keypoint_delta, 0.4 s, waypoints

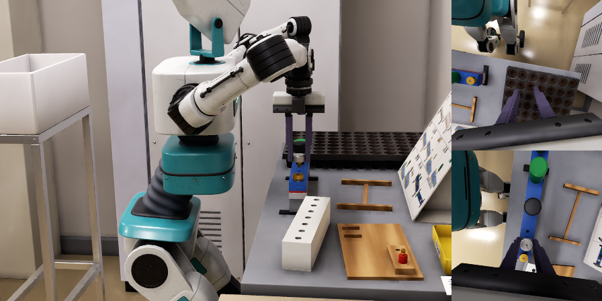R 176 479 1749, 0 100 -1, 99 0 -13, 33. L 221 443 2181, 0 100 0, -17 0 98, 38. Base. Camera 615, -1 25 97, 100 3 0

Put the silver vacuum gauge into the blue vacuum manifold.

R500506500510501500490501502 L500500500 B500500500
